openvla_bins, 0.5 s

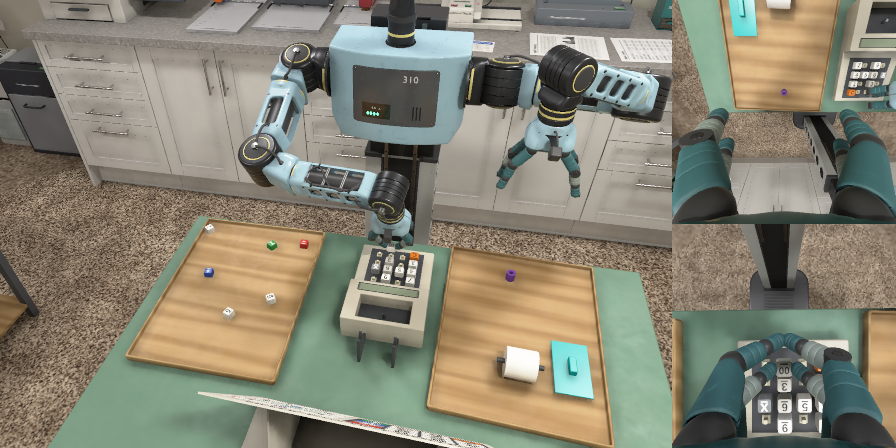R 131 31 1223, 13 41 90, 97 12 -20, 0, tips 19 -5 130, 19 6 130, -19 15 130, -19 -15 131. L 381 -81 998, 4 75 66, -97 -13 20, 112, tips 19 66 131, 19 -66 131, -19 -66 131, -19 66 131. Base. Camera 909, -4 -75 -66

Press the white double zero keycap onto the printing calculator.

128 133 132 128 128 128 0 128 128 128 128 128 128 128 128 128 128 128 128 128 128 128 128 128 128 255 128 128 128 128 128 128 128 128 128 128 128 128 128 128 128
